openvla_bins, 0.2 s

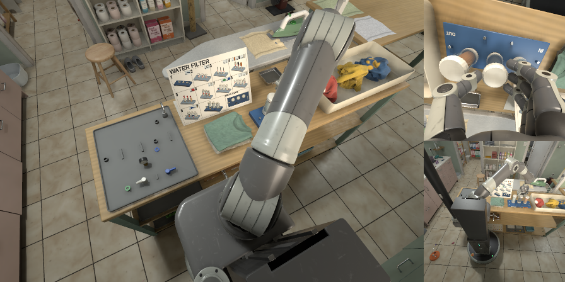R 387 -257 995, 0 50 86, -85 46 -27, 54, tips 0 -38 176, 30 33 178, 0 39 178, -30 33 178. Base. Head -26 60. Camera 894, 0 -50 -87

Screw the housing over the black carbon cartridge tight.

128 128 128 128 128 128 62 128 138 125 128 123 126 128 123 127 128 123 127 128 128 128 128 128
